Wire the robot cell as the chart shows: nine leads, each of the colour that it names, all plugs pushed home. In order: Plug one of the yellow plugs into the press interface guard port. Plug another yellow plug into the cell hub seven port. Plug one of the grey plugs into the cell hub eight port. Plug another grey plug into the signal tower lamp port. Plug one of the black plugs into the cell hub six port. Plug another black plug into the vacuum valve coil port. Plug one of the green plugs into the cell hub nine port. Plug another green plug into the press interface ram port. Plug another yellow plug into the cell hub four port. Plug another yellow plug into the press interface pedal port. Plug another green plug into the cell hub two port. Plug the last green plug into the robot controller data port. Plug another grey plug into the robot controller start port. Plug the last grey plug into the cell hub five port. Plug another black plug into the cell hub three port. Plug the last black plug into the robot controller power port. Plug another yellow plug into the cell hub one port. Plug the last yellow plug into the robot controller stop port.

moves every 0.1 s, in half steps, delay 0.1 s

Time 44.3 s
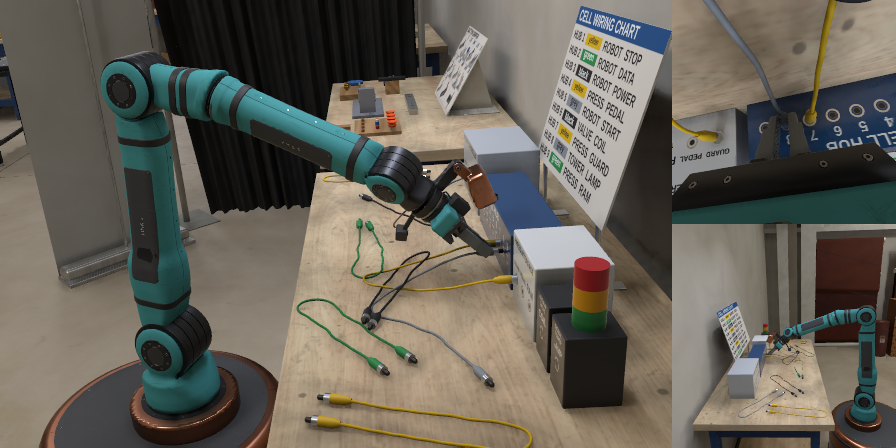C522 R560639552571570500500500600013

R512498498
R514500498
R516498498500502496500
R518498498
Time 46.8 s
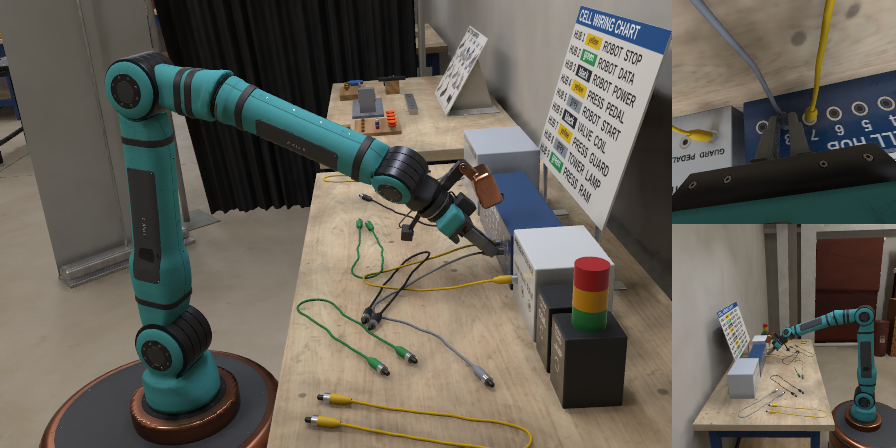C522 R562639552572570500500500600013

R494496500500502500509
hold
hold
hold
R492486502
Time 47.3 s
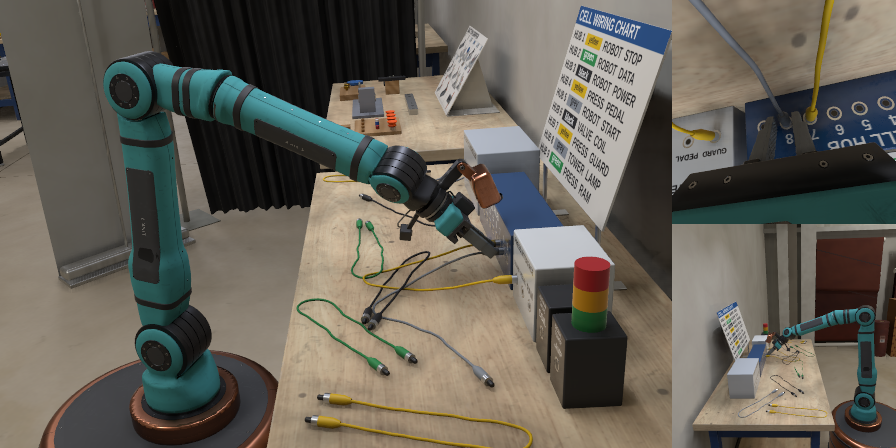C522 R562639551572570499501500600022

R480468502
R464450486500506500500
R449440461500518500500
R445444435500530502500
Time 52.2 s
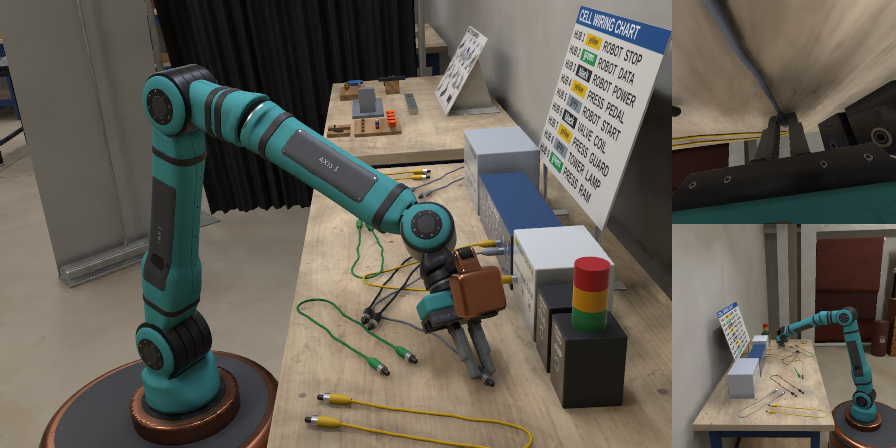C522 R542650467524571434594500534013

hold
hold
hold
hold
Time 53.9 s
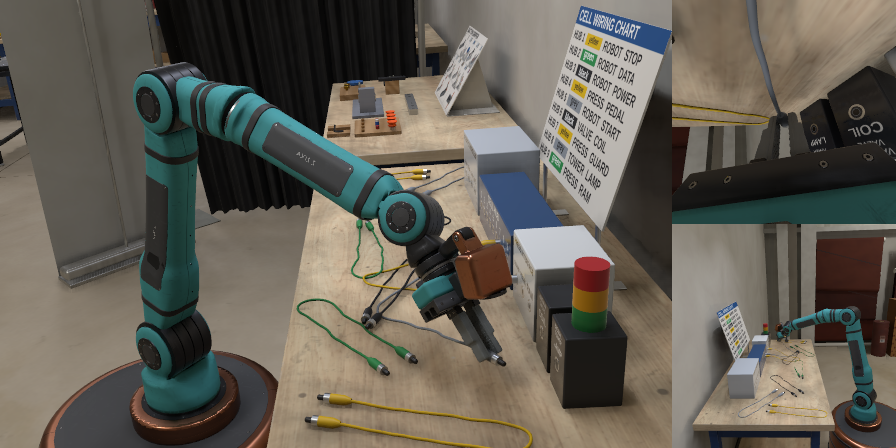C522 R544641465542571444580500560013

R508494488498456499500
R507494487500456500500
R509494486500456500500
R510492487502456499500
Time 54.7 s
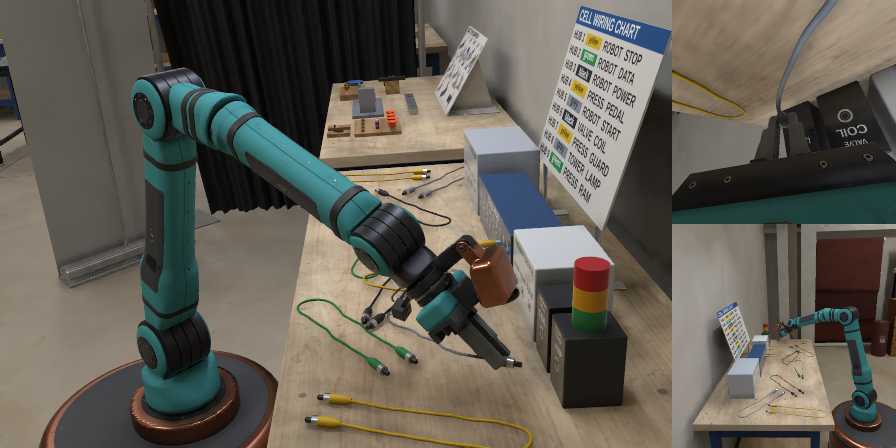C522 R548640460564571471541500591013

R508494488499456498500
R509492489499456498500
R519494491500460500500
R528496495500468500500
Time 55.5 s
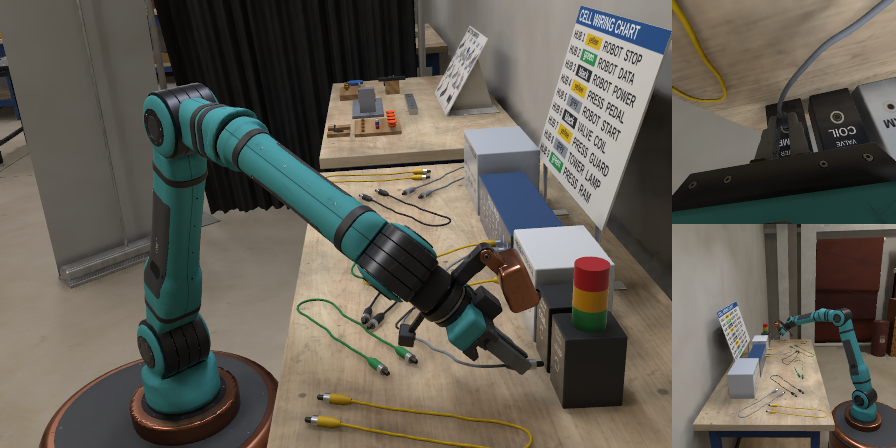C522 R555639457571571498502500600013

hold
hold
hold
hold
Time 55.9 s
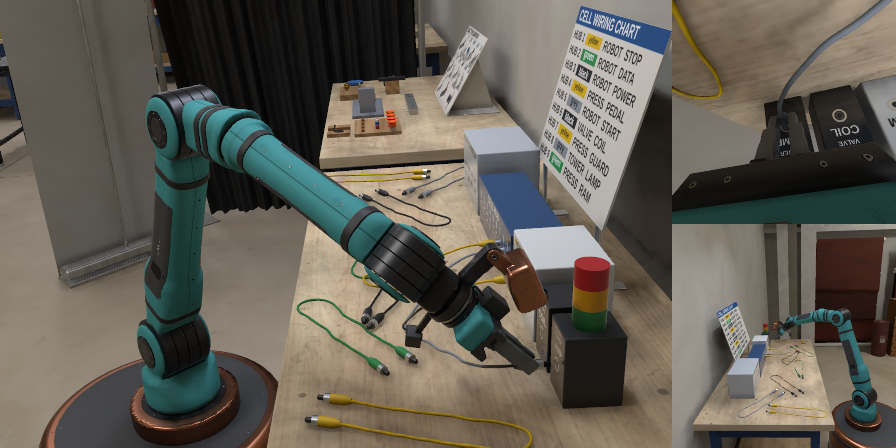C522 R556639457571570498502500600013

hold
R502496502
R506496500
R510494500
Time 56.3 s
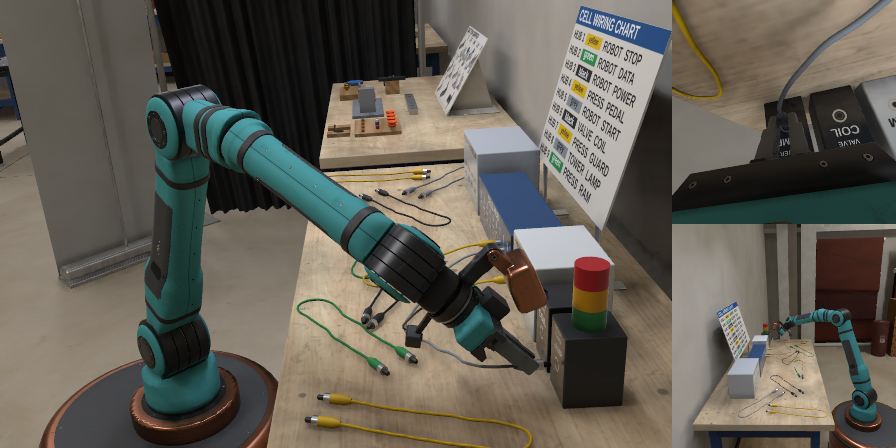C522 R556639457571570498502500600013

R512494500
R512496502
R512498502
R512496502
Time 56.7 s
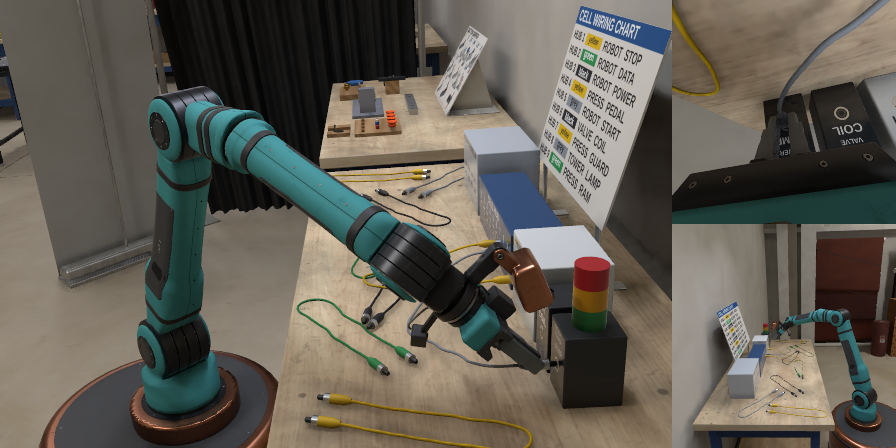C522 R558639456571571498502500600013

R512496504
R514496504500500498500
R516498504
R518498504500500496500
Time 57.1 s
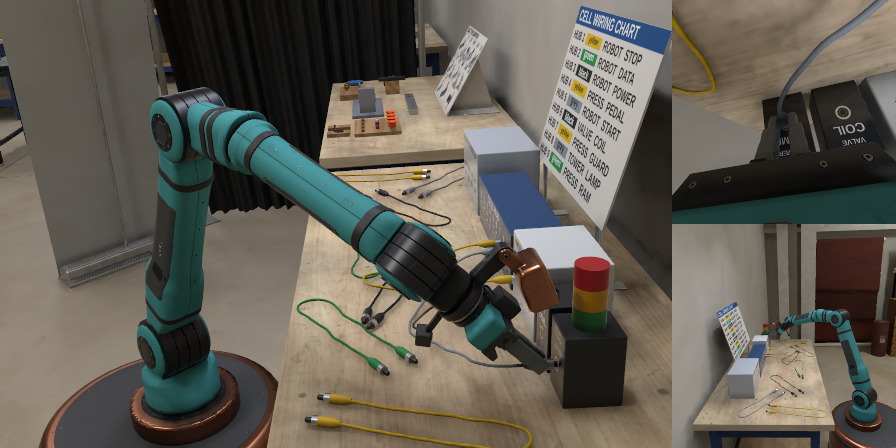C522 R560639456571571498502500600013

R518500502
hold
hold
hold
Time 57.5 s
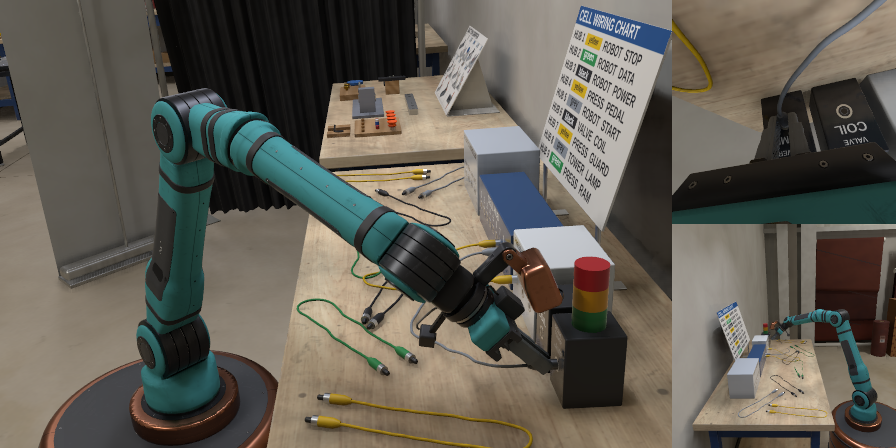C522 R561639456571570499502500600013

R506498502
R502498502500500498500
R500496502
R496496502500500500500
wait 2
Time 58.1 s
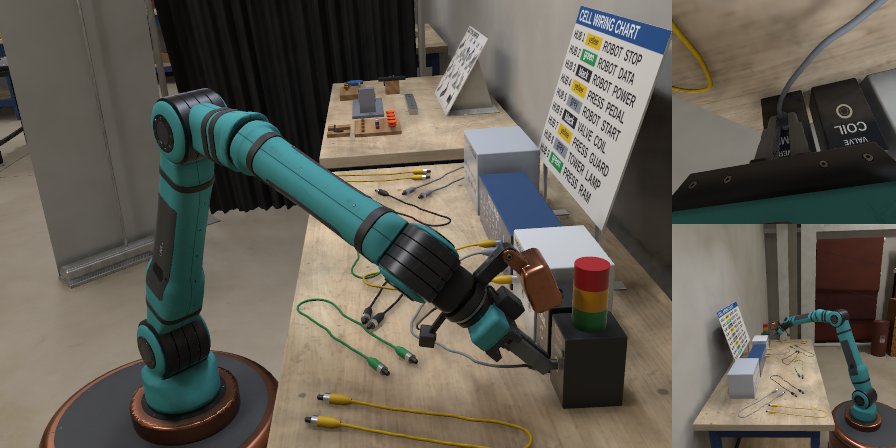C522 R561639456571570499502500600013

hold
R498496504500500500514
R498496504500500500511
hold
hold
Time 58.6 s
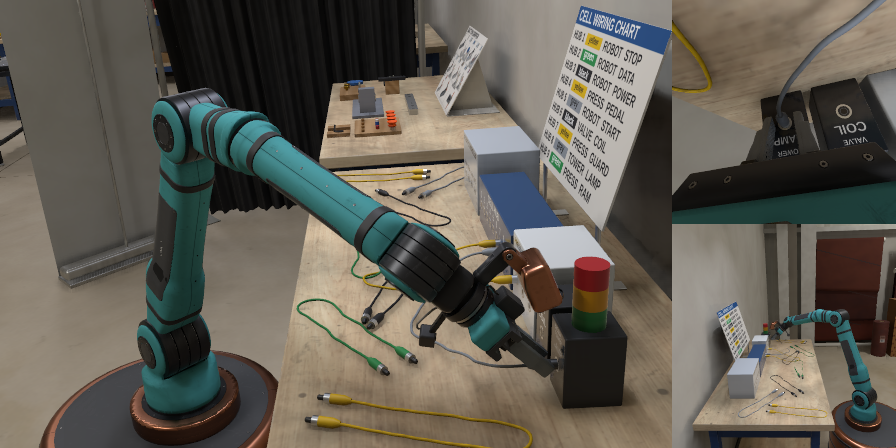C522 R561639456571570499502500600024

R496494502
R486478502
R474458505500502500500
R456444517500512500500
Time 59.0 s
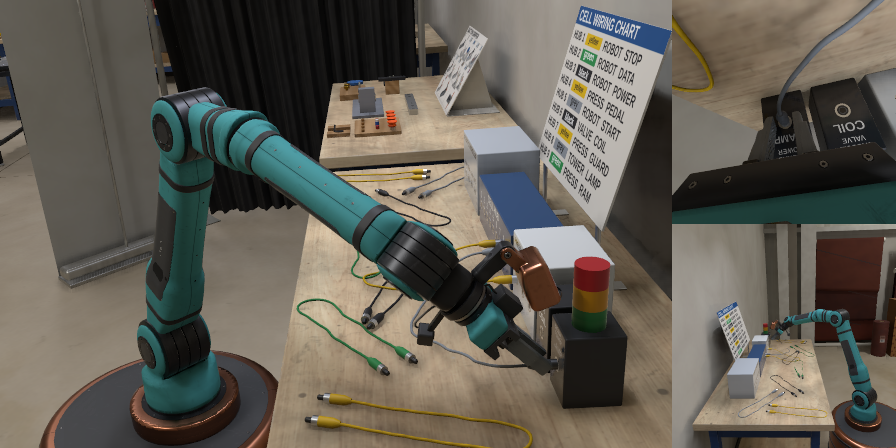C522 R560638456571570499502500600024

R445442531500524500500
R440450547500534500500
R442458553498540500500
R445466556498544500500
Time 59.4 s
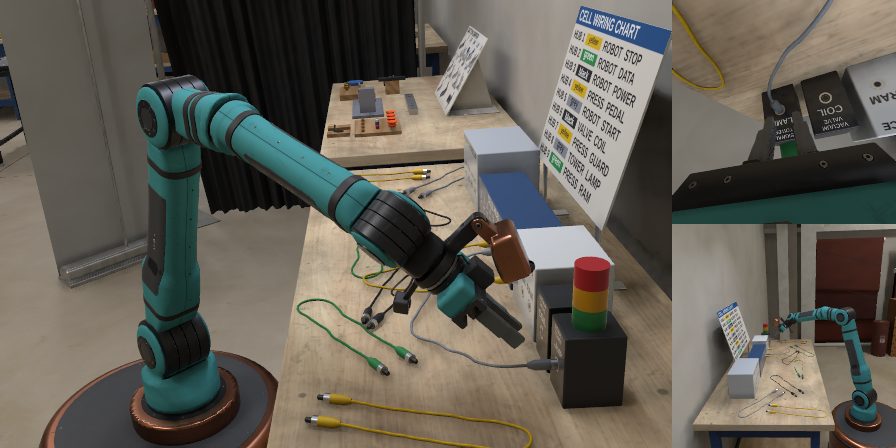C522 R552630460570570491513499599024

R448470555498546500500
R446472555500546500500
R445474556500546500500
R446474557500546500500
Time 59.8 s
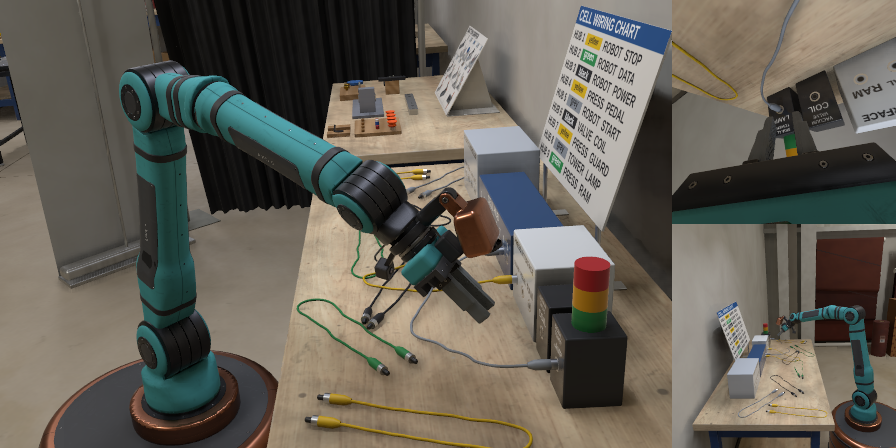C522 R542625470565570471541500591024

R447476560500544500500
R452480560501544502500
R456486561501546502500
R463492561500546500500
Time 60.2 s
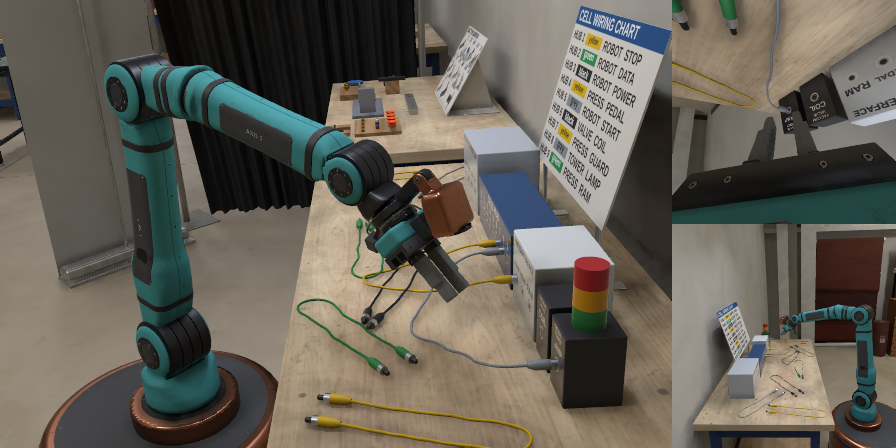C522 R534621480555571456563500578024

R467496563498546501500
R470498564499546501500
R473500564500546500500
R473502565500546500500
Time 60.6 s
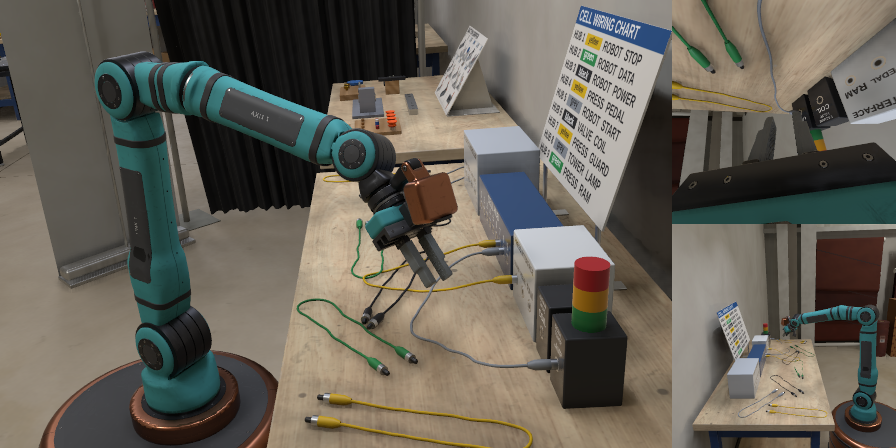C522 R529621490541571443581500558024

R476500565500546500500
R476502567500546500500
R476502568500546500500
R474504569500546500500
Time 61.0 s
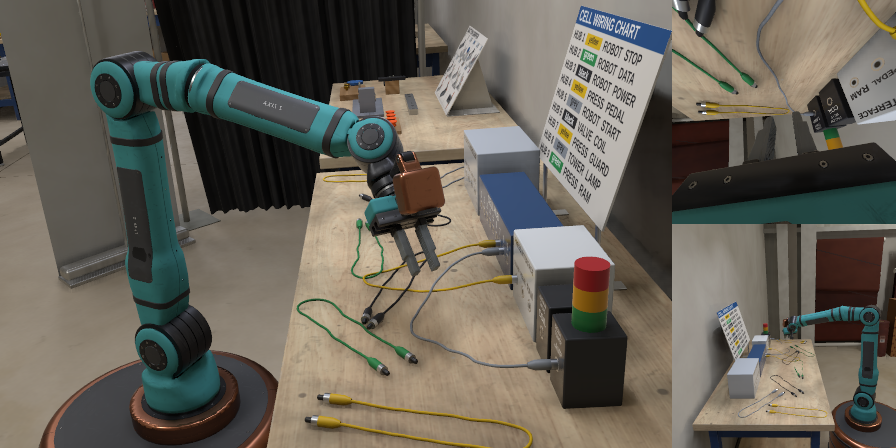C522 R525622501525571434594500535024

R473502569498546499500
R474500568500546500500
R475496566500546500500
R476498567502546502500
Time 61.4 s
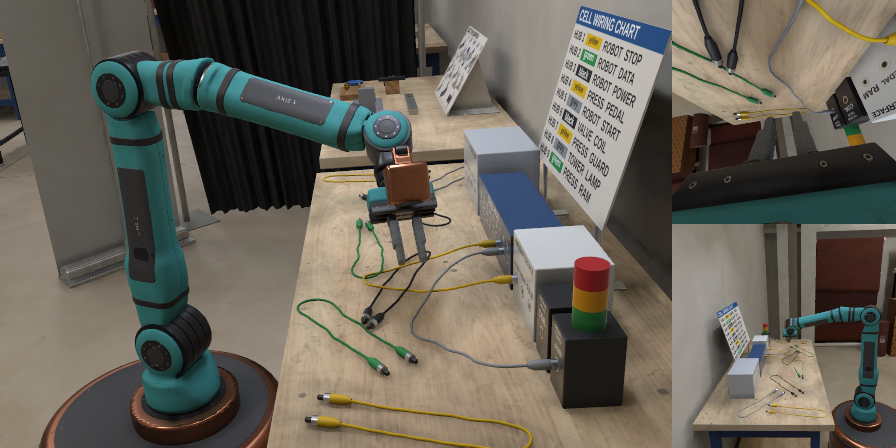C522 R521623511509570429599499513024

R472504565500546502500
R475520556502542502500
R479532546502534500500
R486540528502522502500
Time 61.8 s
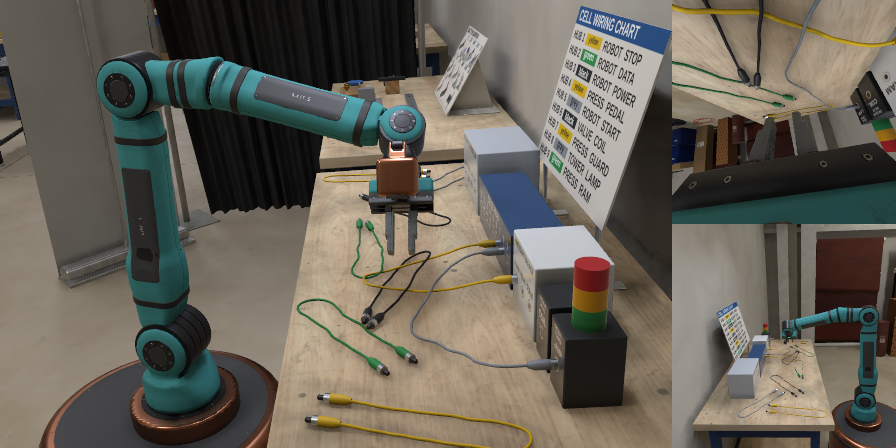C522 R517624523489570429599499484024

R490540514
R493530504
hold
hold
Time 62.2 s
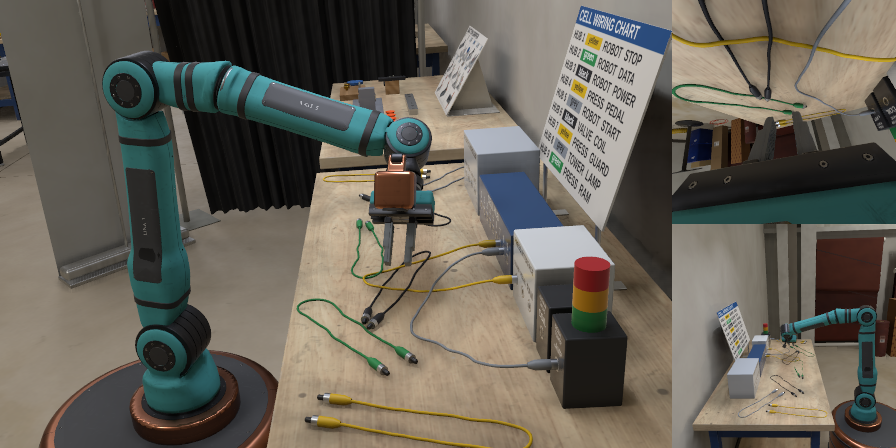C522 R515630525484570431597500477024

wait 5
R498498500
hold
hold
R495508497500506498505
R493518496500514498500
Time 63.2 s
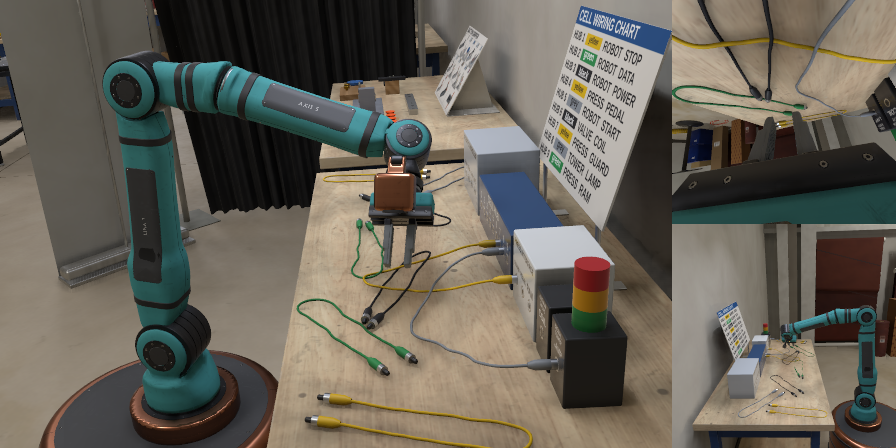C522 R515631525484571431597500477024

R485532491500524500497
R483540490500532500500
R479546487500538500500
R478550487499538498500
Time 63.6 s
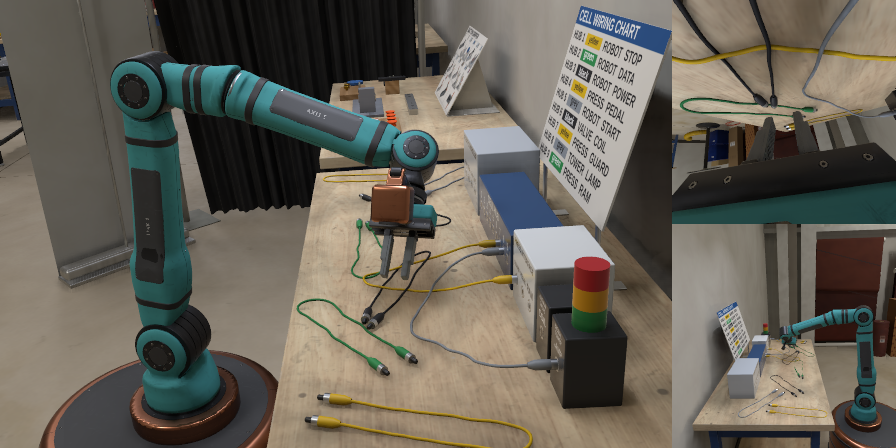C522 R513635524476571433594500466026

R480552484500530500500
R481552485500522500500
R483546477
R480538470
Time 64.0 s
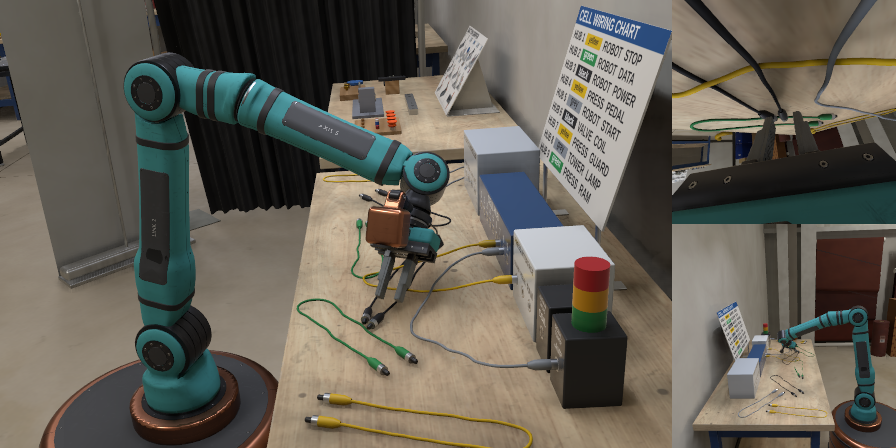C522 R510645521464571439586499448026

R476522465
R473510465
R479502471
R484498477
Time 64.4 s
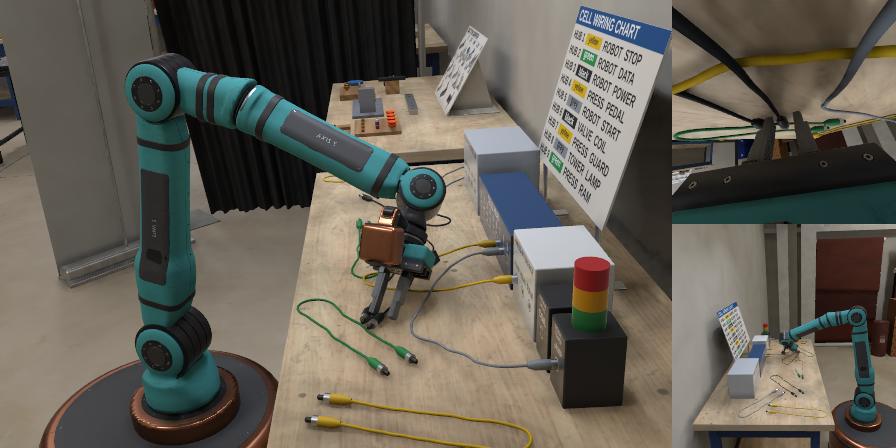C522 R506650515463571440585499447026

R490498487
hold
hold
hold
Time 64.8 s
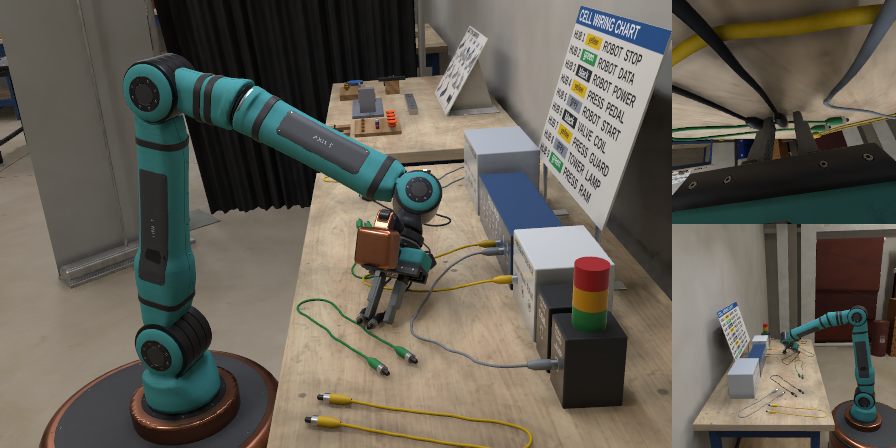C522 R505650512463571440585499447026

hold
hold
hold
hold
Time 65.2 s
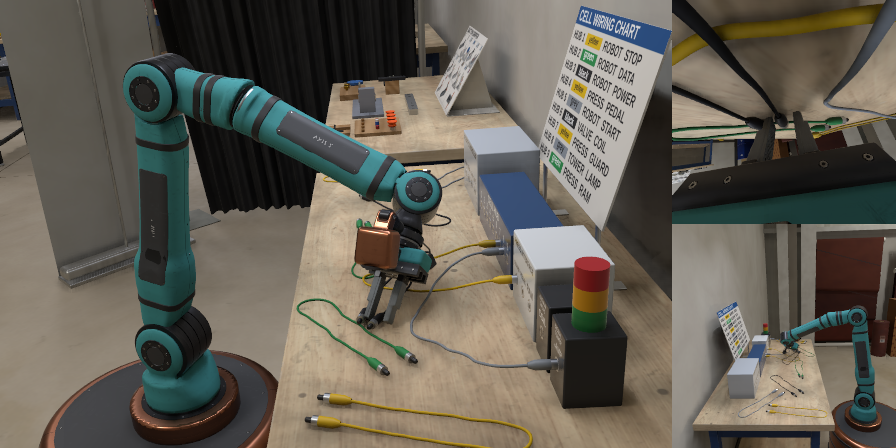C522 R505650512463571440585499448026

R498498501500500500474
hold
hold
hold
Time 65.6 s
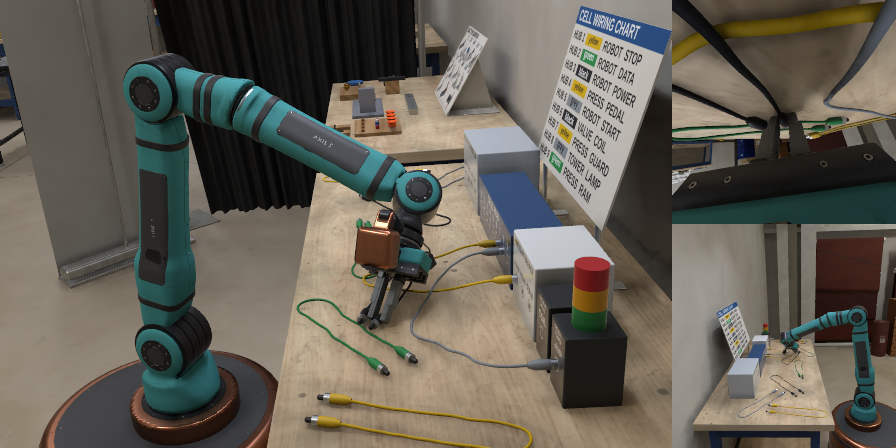C522 R505650512463571440585499448013

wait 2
R500478500
R500458500
R504434507500492500500
R511424517500484500500
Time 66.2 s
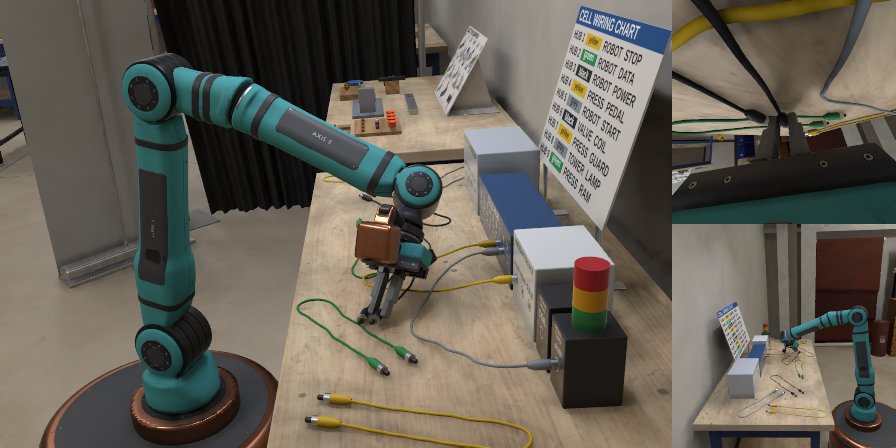C522 R505647512463571440585499448013

R519436531499472498500
R526460541499464498500
R530480545500458500500
R532488547500456500500
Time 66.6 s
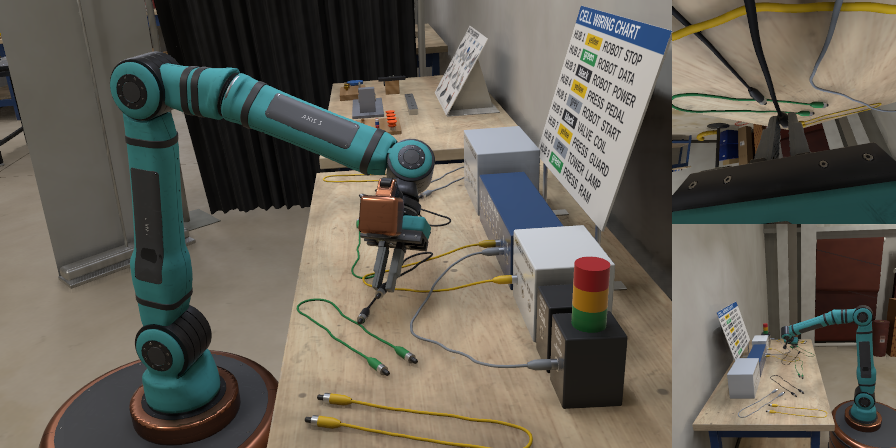C522 R508637516472571435591499459013

R533490547500454500500
R531488547499454498500
R531490546500454498500
R532488545500456498500
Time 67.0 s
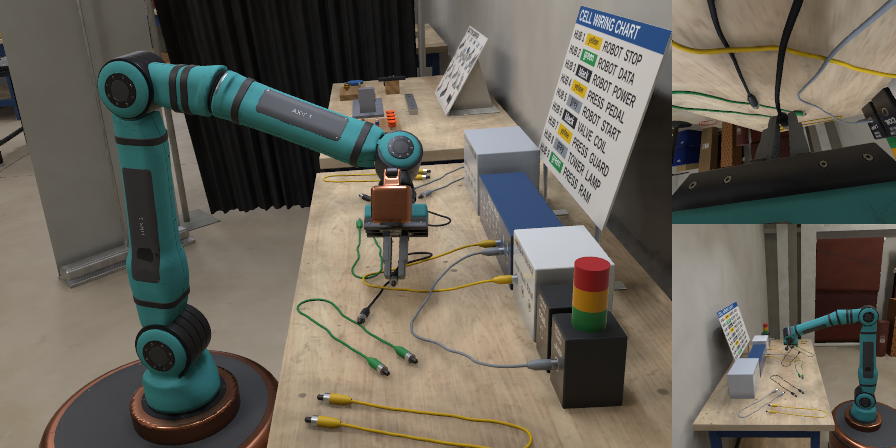C522 R514635525491570430599500487013

R532490545500456500500
R533488545500454500500
R535486547500454500500
R534486545500454498500
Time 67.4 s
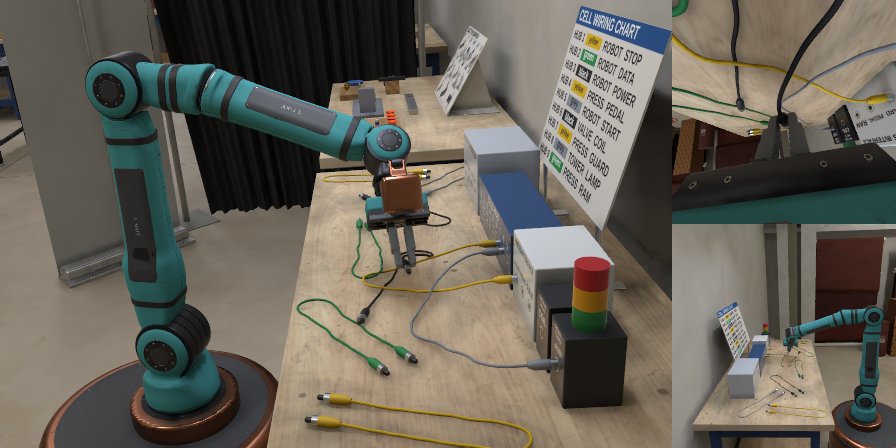C522 R520634532510570430599500513013

R533488546502454498500
R532488547502454499500
R532488547501456498500
R529488547501456498500
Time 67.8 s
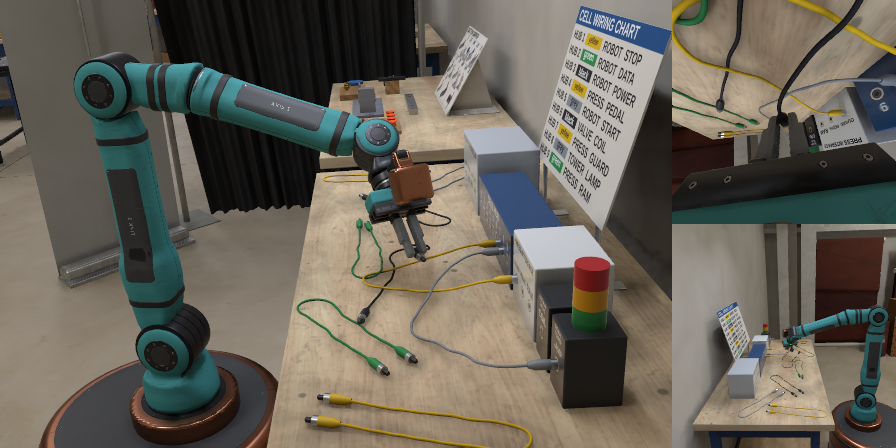C522 R526632540528571435592500539013

R529490546500456500500
R530494546500454500500
R531498545500454500500
R527500544501454498500
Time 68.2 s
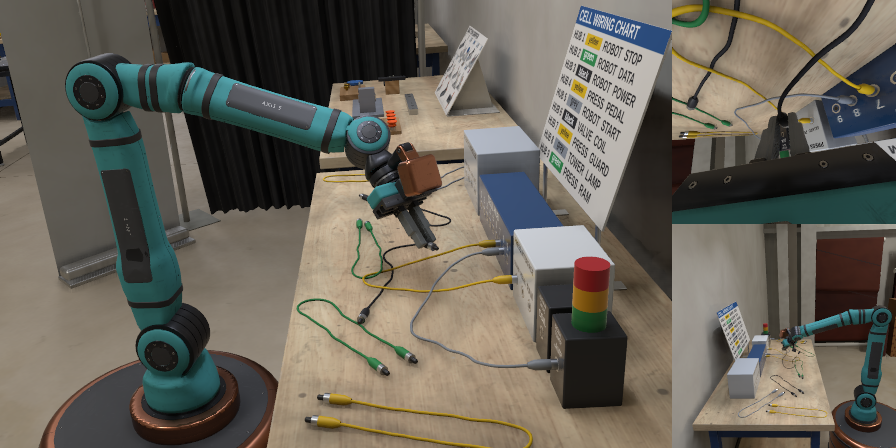C522 R532631548543571444579500561013

R528500544501454498500
R530502544501454499500
R531504545501454499500
R528504544502456499500
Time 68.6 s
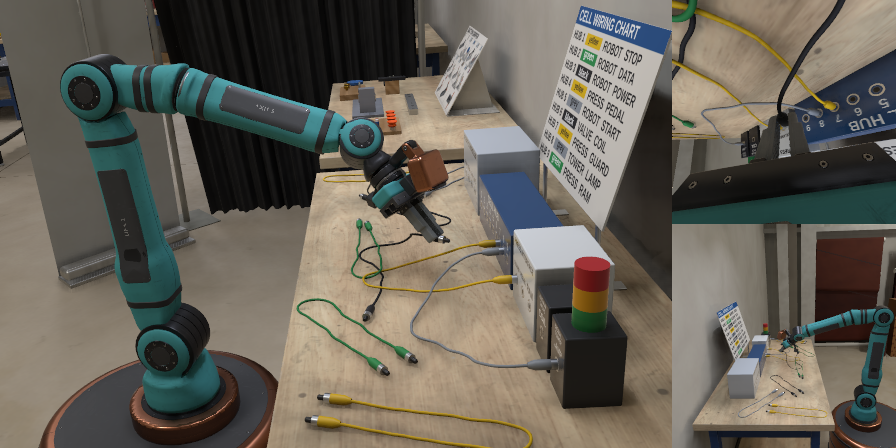C522 R537632555556571457560500580013

R528504544502456499500
R527504544500456500500
R529504541500454500500
R529504540500454500500
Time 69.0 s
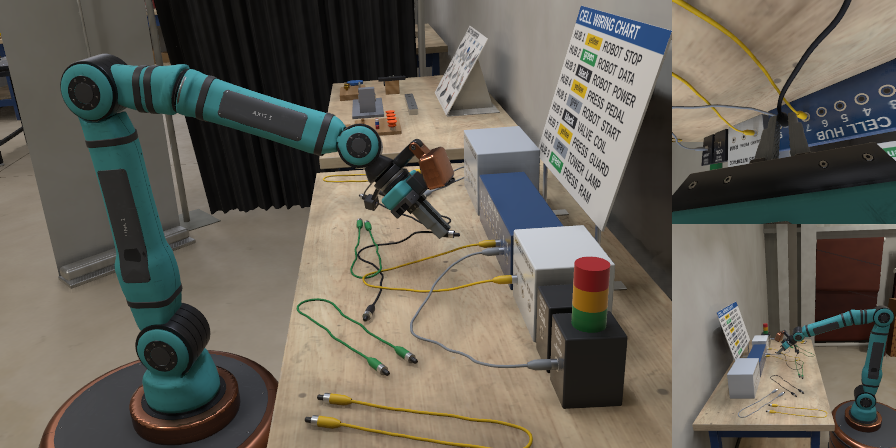C522 R542633563565571473538500593013

R533506537502454499500
R541512534502456499500
R552522523502462498500
R558530511500470498500
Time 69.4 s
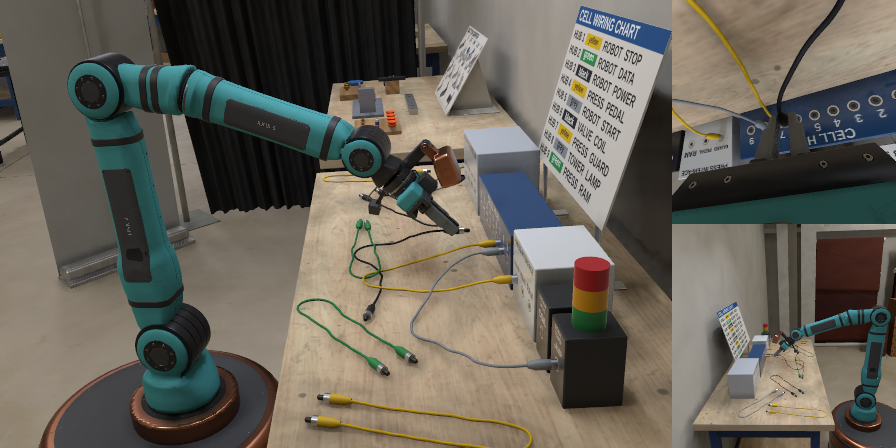C522 R548634569570571491513500599013

R557526504500482498500
R546514503
R528504503
hold
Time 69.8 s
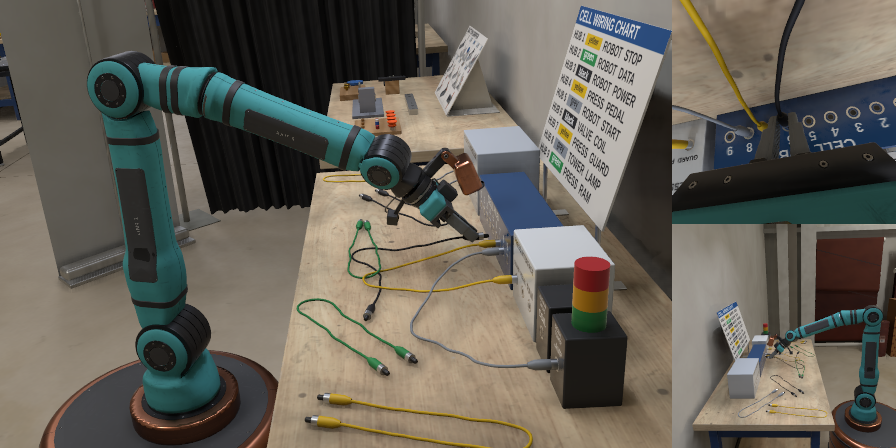C522 R557639570571570498503500600013

hold
hold
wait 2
R504498500
R508498500
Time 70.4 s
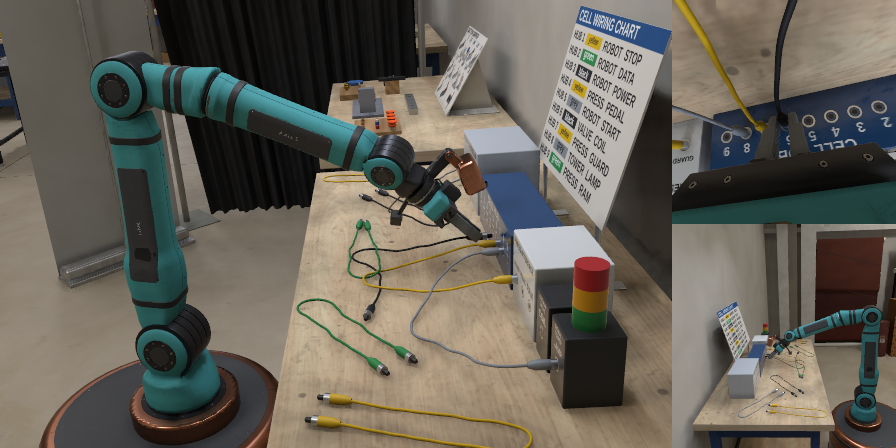C522 R558639570571570498502500600013

R510498502
R510500502
R510500500
R510500500
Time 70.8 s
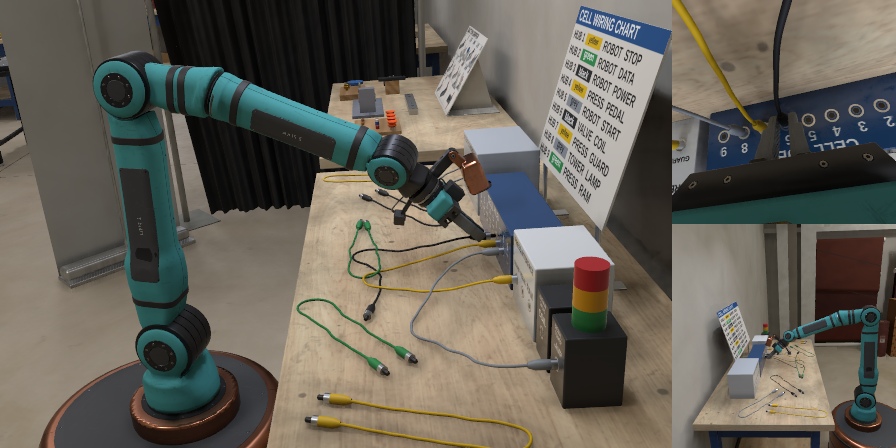C522 R560639570571570498502500600013

R512498498
R512498498
R514500498
R514500498500500498500
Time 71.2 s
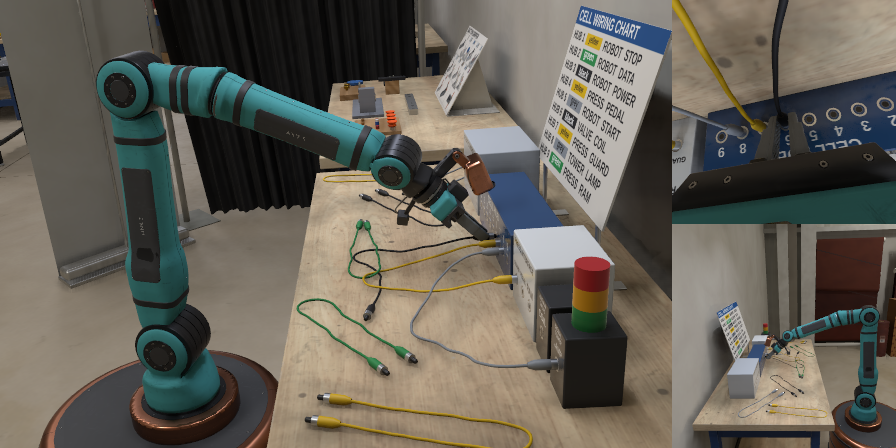C522 R562639570571571499502500600013

R516500498
R518500498500500496500
hold
hold
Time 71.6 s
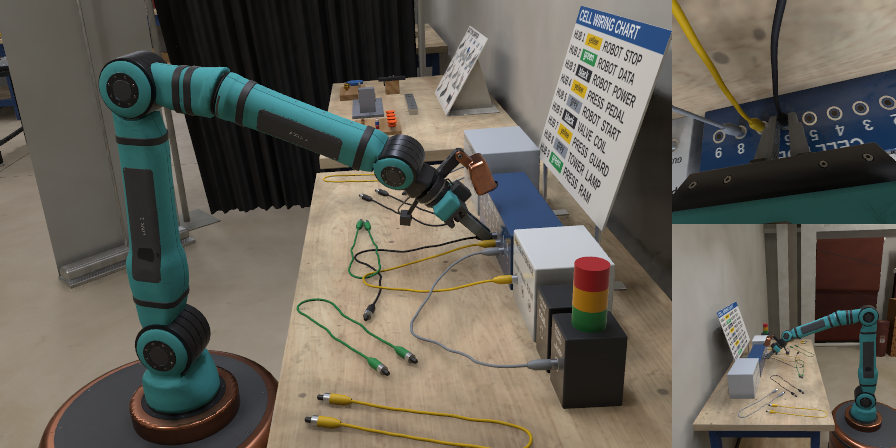C522 R563639570571570499502500600013

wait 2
R506498498
R502498498500502498500
R498498498
R496496498500502500500
hold
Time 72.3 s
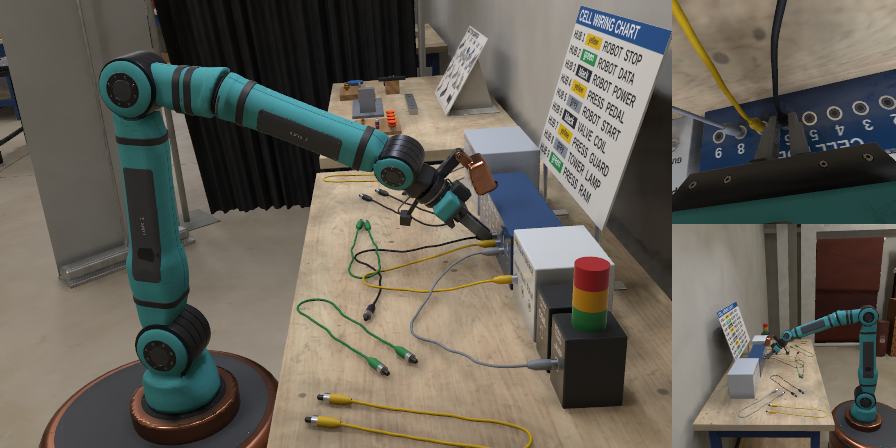C522 R563639570571570499501500600013

R496496498
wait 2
R496496498500500500515
R496496498500500500509
hold
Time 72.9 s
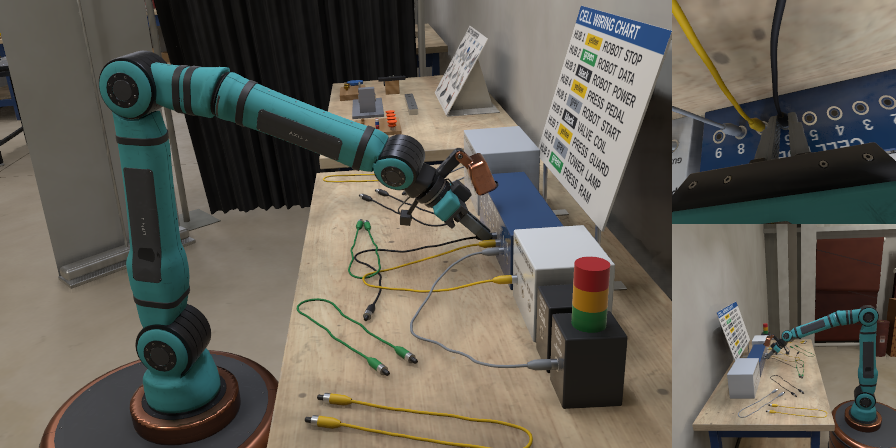C522 R563639570571570499502499600021

hold
R492488502
R480470502
R462452497500508500500
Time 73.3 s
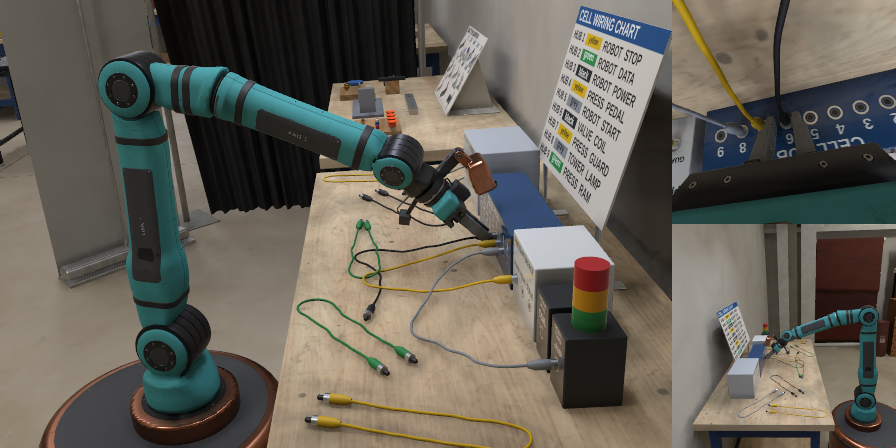C522 R562638569571571499502499600022

R448442485500518500500
R439446476498530500500
R440456469498538500500
R442468468498544500500
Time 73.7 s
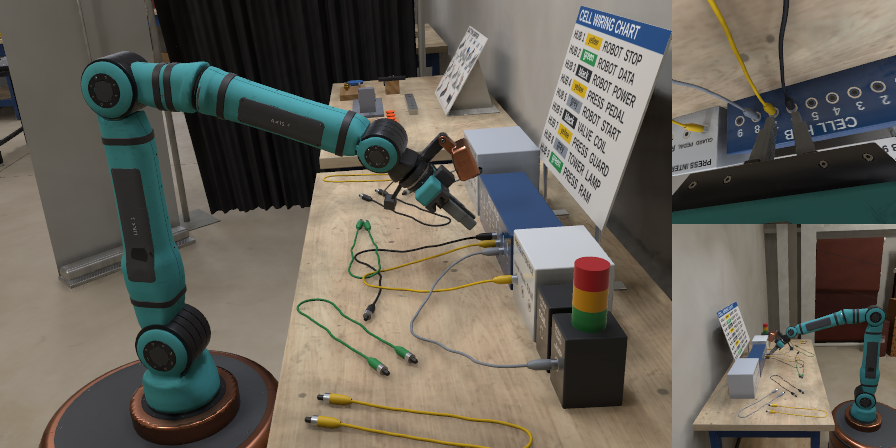C522 R554630567570571491513500599022

R444472466500546500500
R443472464500546500500
R444474460500546500500
R445476461498546501500
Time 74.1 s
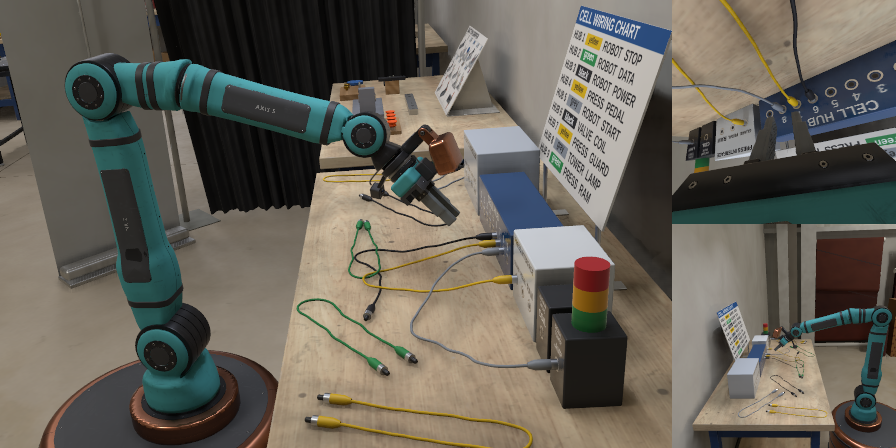C522 R545625561566571474538499593022

R445478461498546501500
R446478463498546501500
R448480462498546501500
R451484462498546501500
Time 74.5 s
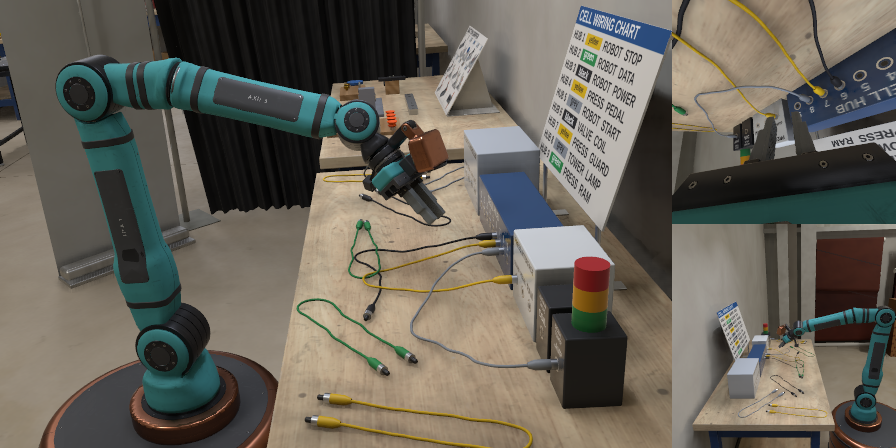C522 R536622555557571457560500580022

R453490461500546500500
R452494463500548500500
R451498462500548500500
R451500465499546502500
